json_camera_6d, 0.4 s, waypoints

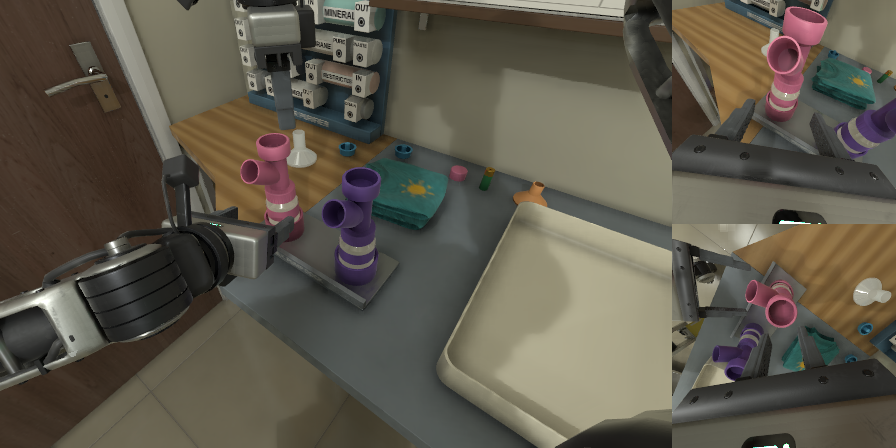R -68 -149 412, 2 70 71, -21 -69 69, 36. L -109 -6 439, 22 -28 94, 97 17 -17, 76. Base. Head -21 43. Camera 395, 0 -73 -68
{"right": {"position": [-0.068, -0.149, 0.412], "rotation": [-0.977, 0.164, -0.137, -0.213, -0.691, 0.691], "gripper": 0.036}, "left": {"position": [-0.109, -0.006, 0.439], "rotation": [0.112, -0.945, -0.306, 0.970, 0.170, -0.172], "gripper": 0.076}, "base": [0.000, 0.000, 0.000], "head": [-0.367, 0.751]}

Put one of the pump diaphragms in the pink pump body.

{"right": {"position": [-0.033, -0.152, 0.417], "rotation": [-0.739, 0.528, -0.418, -0.672, -0.539, 0.507], "gripper": 0.036}, "left": {"position": [-0.109, -0.005, 0.440], "rotation": [0.111, -0.946, -0.305, 0.970, 0.170, -0.172], "gripper": 0.076}, "base": [0.000, 0.000, 0.000], "head": [-0.366, 0.751]}
